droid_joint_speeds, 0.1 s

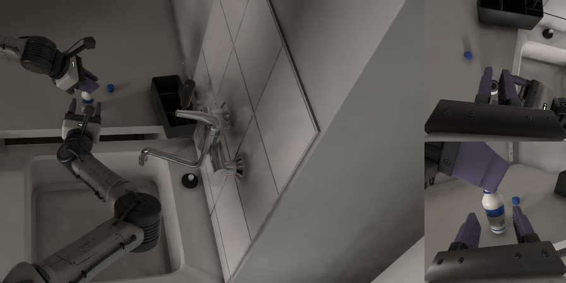R joints 73 2 -113 79 -38 -45 -55, 583 188 50, 73 69 -3, 69 -73 0, 56. L joints 67 52 -74 107 55 -48 30, 609 204 115, 63 -39 -67, -52 -85 0, 14. Torso joints 384. Base. Camera -37 -562 1239, 54 30 -78, 68 -70 20

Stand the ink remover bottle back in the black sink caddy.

[0.08, 0.30, -0.05, 0.65, 0.10, -0.31, -0.23, 0.40, 0.26, -0.11, -0.07, -0.08, 0.14, -0.11, 0.01, 1.00, 0.024, 0.000, 0.000, 0.00]
